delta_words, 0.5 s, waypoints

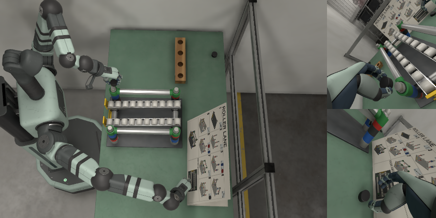R 108 1584 248, 0 100 1, 66 -1 76, 44, tips 12 11 104, 20 67 105, 5 67 105, -8 33 55. L -207 1421 703, 0 100 1, -99 0 -16, 23, tips 13 -21 105, 21 -57 106, 5 -56 105, -8 -36 47. Base. Camera 1656, 2 93 37, 100 -2 0

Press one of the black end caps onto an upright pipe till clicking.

R right 0 close 1t500500500i500500500m500500499r500500500 L left 6 down 8 near 10 tipaway 0 close 15t501484496i498510497m500509497r500501500 B500500500
